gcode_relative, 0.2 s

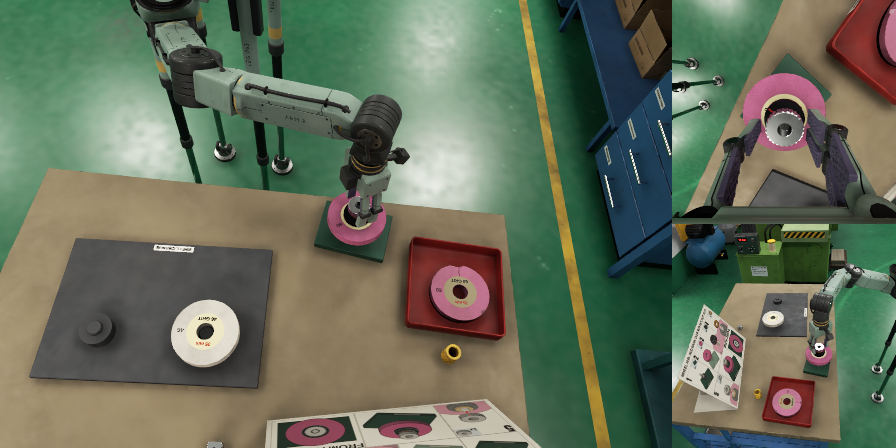R 581 532 125, 0 0 -100, 78 62 0, 58. Camera 1104 543 951, -49 -5 -87, -22 97 7

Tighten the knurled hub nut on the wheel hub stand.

G91 G1 X-0.2 Y0.1 Z0.4 A0.1 B0.0 C21.7 S58.3
